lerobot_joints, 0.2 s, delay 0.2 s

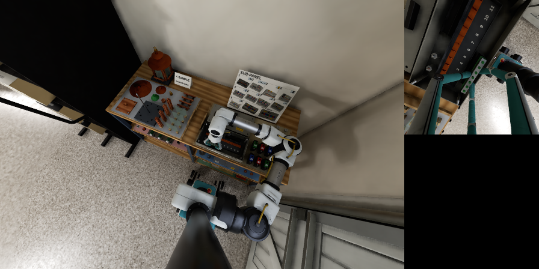R joints 89 20 -83 110 -94 97 92, 386 45 93, 1 -1 -100, -100 3 -1, 26, tips 0 -7 199, 21 14 200, -22 13 200. Torso joints 308. Base. Camera 91 16 988, 35 14 -93, 36 -93 0
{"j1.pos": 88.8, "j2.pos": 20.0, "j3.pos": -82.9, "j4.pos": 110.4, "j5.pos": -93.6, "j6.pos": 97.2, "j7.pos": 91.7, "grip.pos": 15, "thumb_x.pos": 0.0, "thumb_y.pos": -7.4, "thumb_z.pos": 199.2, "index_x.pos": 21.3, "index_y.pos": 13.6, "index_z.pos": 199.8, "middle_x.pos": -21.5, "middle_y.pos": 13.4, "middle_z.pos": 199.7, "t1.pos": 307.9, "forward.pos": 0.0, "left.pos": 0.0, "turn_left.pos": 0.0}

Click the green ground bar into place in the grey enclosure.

{"j1.pos": 87.6, "j2.pos": 20.8, "j3.pos": -82.8, "j4.pos": 108.8, "j5.pos": -92.7, "j6.pos": 96.4, "j7.pos": 89.3, "grip.pos": 6, "thumb_x.pos": 0.0, "thumb_y.pos": 6.2, "thumb_z.pos": 193.9, "index_x.pos": 18.7, "index_y.pos": 3.7, "index_z.pos": 198.1, "middle_x.pos": -19.5, "middle_y.pos": 3.8, "middle_z.pos": 198.0, "t1.pos": 307.9, "forward.pos": 0.0, "left.pos": 0.1, "turn_left.pos": 0.0}
